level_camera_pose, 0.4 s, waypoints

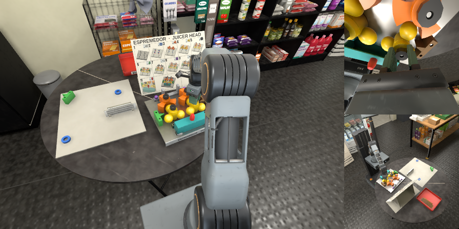R 108 550 581, 0 100 0, 49 0 87, 27. Base. Head -20 49. Camera 665, 0 75 66, 100 0 0
R527637395500600500549500587027 B500500500 E500500

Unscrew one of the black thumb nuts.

R527637395500600500471500596000 E499500
